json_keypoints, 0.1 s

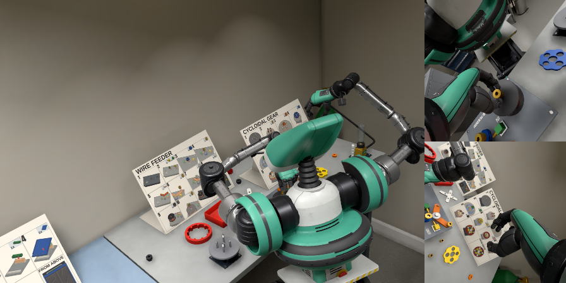R 486 -320 336, 31 -7 -95, 65 74 16, 32, tips 15 23 124, 24 70 125, 6 70 125, -10 40 66, -22 39 60. L 357 -71 113, -1 -1 -100, 100 -4 -1, 22, tips 14 -28 124, 24 -64 125, 6 -64 125, -10 -43 56, -22 -42 51. Base. Camera -911 660 1169, 83 -29 -48, -39 -91 -12
{"right": {"points": [448.3, -311.7, 449.4, 469.2, -338.9, 331.5, 502.9, -300.4, 340.0], "thumb": [14.9, 23.2, 123.9], "index": [24.2, 69.9, 124.8], "middle": [6.2, 70.4, 125.1], "ring": [-9.7, 40.1, 66.1], "little": [-21.6, 39.3, 59.7]}, "left": {"points": [357.4, -69.6, 233.4, 377.4, -71.5, 113.3, 335.8, -69.7, 113.5], "thumb": [13.8, -27.8, 124.2], "index": [24.0, -64.3, 125.3], "middle": [6.1, -64.4, 124.7], "ring": [-10.5, -43.1, 55.8], "little": [-21.9, -41.6, 50.9]}, "base": [0.0, 0.0, 0.000]}

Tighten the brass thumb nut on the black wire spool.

{"right": {"points": [448.3, -310.0, 450.0, 469.1, -337.6, 332.1, 503.0, -298.8, 340.6], "thumb": [14.8, 22.4, 123.8], "middle": [6.1, 70.3, 125.1], "ring": [-9.8, 40.4, 65.5], "little": [-21.6, 38.7, 59.9]}, "left": {"points": [358.4, -68.3, 233.0, 377.3, -57.9, 112.9, 338.3, -79.1, 113.2], "thumb": [14.8, -26.8, 123.2], "index": [24.1, -66.7, 125.3], "middle": [6.1, -65.8, 124.6], "ring": [-10.7, -43.4, 55.6], "little": [-21.4, -41.5, 50.9]}, "base": [0.1, 0.1, 0.000]}
